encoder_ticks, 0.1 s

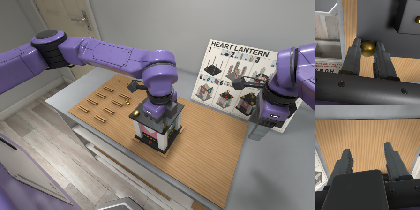R joints 115 58 60 90 73 99 -103, 543 -348 191, 0 0 -100, -98 -18 0, 56. L joints 91 3 90 89 55 110 135, 416 -99 176, 0 0 -100, 100 -9 0, 25. Torso joints 781. Base. Camera 173 -265 580, 55 41 -73, 55 -83 -5
3360,2704,2731,3072,2878,3172,878,56,3081,2084,3076,3058,2675,3301,3582,25,781,0,0,2048

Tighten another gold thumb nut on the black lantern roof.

3360,2703,2731,3071,2878,3172,877,56,3088,2084,3069,3058,2686,3292,3512,0,781,0,0,2048
